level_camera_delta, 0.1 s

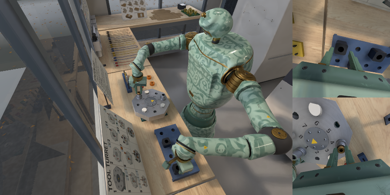R -70 690 708, -1 100 0, -100 -1 6, 22. L 135 719 230, 0 100 0, -28 0 96, 48. Base. Camera 1621, -2 73 69, 100 3 0

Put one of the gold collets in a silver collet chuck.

R500505500500500500479 L500500500 B500500500
